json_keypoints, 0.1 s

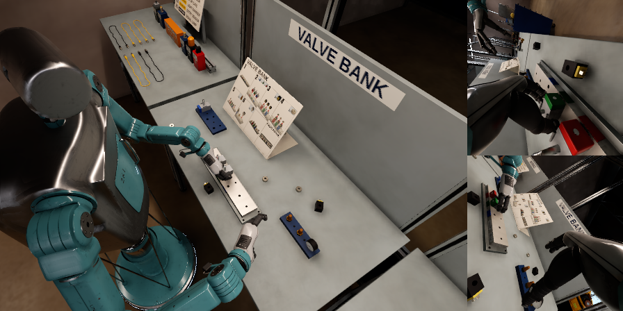R 480 -260 173, 50 18 -84, 45 78 44, 96, tips 15 -12 123, 21 106 124, 4 106 125. L 455 86 54, 53 13 -84, -23 97 1, 43, tips 16 -18 125, 24 -75 125, 7 -76 125. Base. Camera 328 -525 977, 16 59 -79, 97 -26 0
{"right": {"points": [419.3, -282.6, 274.3, 453.5, -305.6, 147.5, 505.8, -215.3, 198.4], "thumb": [15.1, -12.0, 123.1], "index": [21.2, 105.7, 124.2], "middle": [4.1, 106.3, 125.3]}, "left": {"points": [390.7, 70.0, 154.5, 447.4, 116.3, 54.4, 462.0, 55.4, 54.1], "thumb": [15.6, -17.9, 124.9], "index": [23.8, -75.3, 125.4], "middle": [6.6, -75.8, 124.8]}, "base": [0.0, 0.0, 0.000]}

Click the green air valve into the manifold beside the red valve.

{"right": {"points": [419.3, -282.3, 273.8, 453.5, -305.4, 147.1, 505.8, -215.1, 197.9], "thumb": [15.0, -12.0, 123.1], "index": [21.2, 105.6, 124.3]}, "left": {"points": [390.8, 70.0, 154.2, 447.4, 117.5, 54.4, 462.6, 55.2, 54.0], "thumb": [15.6, -16.2, 124.7], "index": [23.3, -75.6, 125.3], "middle": [6.6, -76.1, 124.8]}, "base": [0.0, -0.1, 0.000]}
